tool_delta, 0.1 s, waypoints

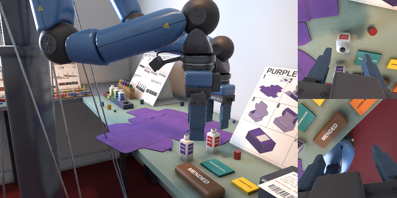R 99 185 506, 0 100 0, -13 0 -99, 94. L 208 256 735, 0 100 1, 45 1 -90, 61. Base. Camera 366, 0 24 97, 100 1 0

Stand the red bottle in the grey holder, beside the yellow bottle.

R500499500 L501499500499500500500 B500500500
